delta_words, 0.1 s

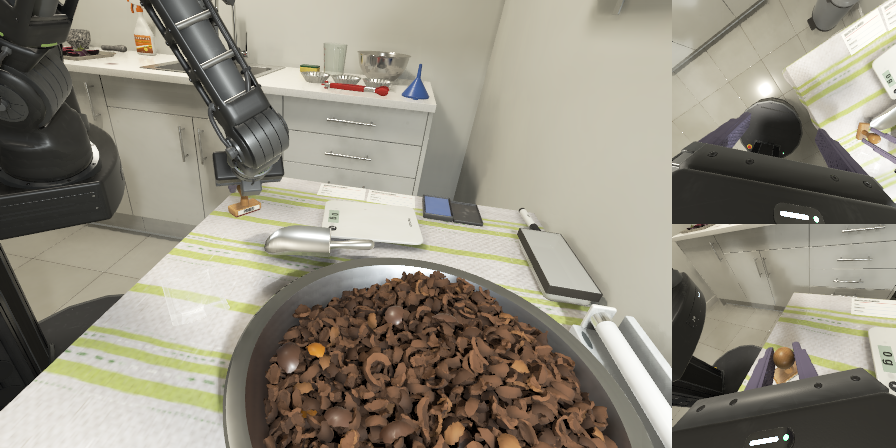R -165 307 665, -27 61 74, 94 0 35, 30. L -300 154 910, 0 100 0, 56 0 -83, 110. Camera 1177, 4 50 87, 100 -7 0

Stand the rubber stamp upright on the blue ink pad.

R right 9 up 3 away 3 cw 2 close 2 L right 0 tipaway 0
